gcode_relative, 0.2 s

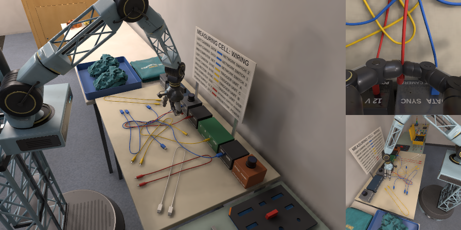R 689 236 55, 0 -3 -100, -12 99 -3, 0, tips 0 -13 158, 30 98 175, 0 6 160, -30 104 173. Base. Camera 413 -843 909, 19 76 -62, 97 -23 1

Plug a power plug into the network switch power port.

G91 G1 X-6.0 Y7.9 Z21.7 A0.9 B0.0 C2.1 S0.0
M100 (index) 0.0 -1.2 0.1
